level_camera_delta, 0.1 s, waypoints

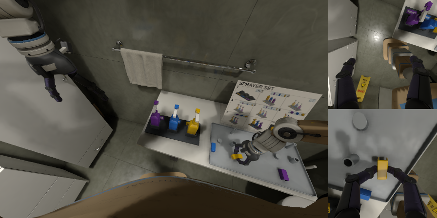R 411 647 161, 0 100 0, 5 0 -100, 17, tips 0 -17 145, 0 16 146. L -268 258 243, 0 100 0, 100 0 3, 126, tips 0 75 146, 0 -74 147. Base. Camera 684, 0 79 61, 100 0 0

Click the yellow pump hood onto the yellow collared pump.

R500472500499501501485t500516494i500477490 L499500500500500500500 B500500499
